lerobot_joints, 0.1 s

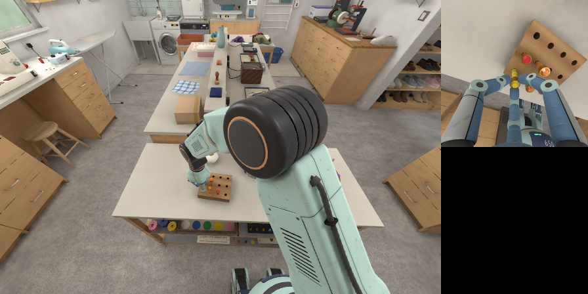R joints -36 34 102 -8 38 141, 389 297 100, 0 0 -100, -15 -99 0, 16, tips 0 -16 147, 15 8 147, -14 8 148. Torso joints 274. Base. Camera 51 209 742, 66 0 -75, 0 -100 0
{"j1.pos": -36.0, "j2.pos": 33.6, "j3.pos": 102.4, "j4.pos": -7.9, "j5.pos": 38.0, "j6.pos": 140.5, "grip.pos": 12, "thumb_x.pos": 0.0, "thumb_y.pos": -15.7, "thumb_z.pos": 147.3, "index_x.pos": 14.6, "index_y.pos": 8.5, "index_z.pos": 147.5, "middle_x.pos": -13.9, "middle_y.pos": 7.9, "middle_z.pos": 147.8, "t1.pos": 274.4, "forward.pos": 0.0, "left.pos": 0.0, "turn_left.pos": 0.0}

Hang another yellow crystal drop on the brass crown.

{"j1.pos": -36.0, "j2.pos": 33.6, "j3.pos": 102.4, "j4.pos": -7.9, "j5.pos": 38.0, "j6.pos": 140.5, "grip.pos": 0, "thumb_x.pos": 0.0, "thumb_y.pos": -8.0, "thumb_z.pos": 142.7, "index_x.pos": 5.0, "index_y.pos": 2.5, "index_z.pos": 141.3, "middle_x.pos": -2.2, "middle_y.pos": 1.8, "middle_z.pos": 140.7, "t1.pos": 274.3, "forward.pos": 0.0, "left.pos": 0.0, "turn_left.pos": 0.0}
